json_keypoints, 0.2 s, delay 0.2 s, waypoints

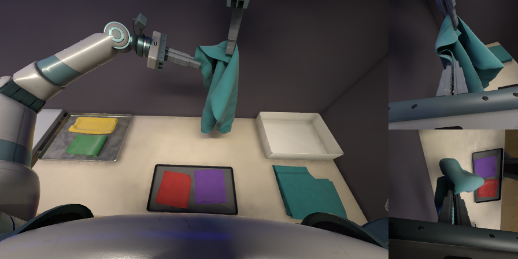R 598 -99 626, 0 0 -100, -96 29 -1, 5. L 620 9 561, 8 -94 -35, -98 -2 -18, 3. Base. Camera 129 4 847, 56 2 -83, 3 -100 0
{"right": {"points": [597.4, -98.4, 745.9, 609.8, -102.5, 625.9, 586.0, -95.2, 625.8]}, "left": {"points": [610.2, 121.1, 602.3, 608.2, 8.7, 558.8, 631.1, 9.1, 563.0]}, "base": [0.0, 0.0, 0.000]}

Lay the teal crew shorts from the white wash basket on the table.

{"right": {"points": [597.4, -100.8, 742.5, 607.4, -104.2, 622.5, 588.3, -98.3, 622.4]}, "left": {"points": [614.5, 134.6, 673.6, 604.7, 36.9, 603.9, 626.2, 36.7, 604.5]}, "base": [-0.1, -0.5, 0.000]}
